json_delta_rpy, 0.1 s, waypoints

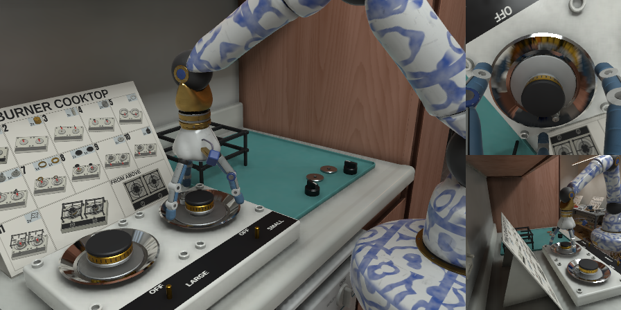R 512 176 85, 0 -1 -100, 83 56 0, 142, tips 0 -81 147, 70 40 147, -70 40 147. Base. Camera -45 715 472, 61 -71 -36, -76 -65 -2

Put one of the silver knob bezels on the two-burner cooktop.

{"arm": {"position": {"x": -0.4, "y": -0.4, "z": 0.3}, "thumb": {"thumb_x": 0.0, "thumb_y": -1.8, "thumb_z": -0.7}, "index": {"index_x": 1.3, "index_y": 0.6, "index_z": -0.5}, "middle": {"middle_x": -1.2, "middle_y": 0.8, "middle_z": -0.5}}, "base": {"forward": 0.0, "left": 0.5, "turn_left": 0.0}}
